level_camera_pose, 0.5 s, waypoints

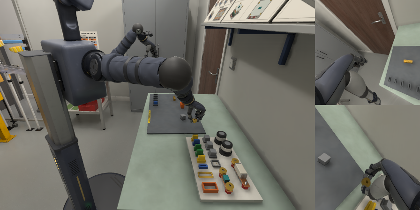R 205 477 762, 0 100 -1, 92 0 39, 20, tips 14 30 124, 23 63 125, 6 65 125, -10 43 56, -22 42 51. L -48 233 1250, 0 100 0, -69 0 -73, 96, tips 15 12 123, 21 -106 124, 4 -106 125, -13 -107 122, -28 -104 102. Base. Camera 572, 0 45 89, 100 0 0
R551619441500600499592500539020t500500500i500500500m500500500r500500500l500500500 L488558562500600500431500427096t500500500i500500500m500500500r500500500l500500500 B500500500

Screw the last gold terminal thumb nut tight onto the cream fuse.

R567616396500600499598501519005t500510497i500497499m500493497
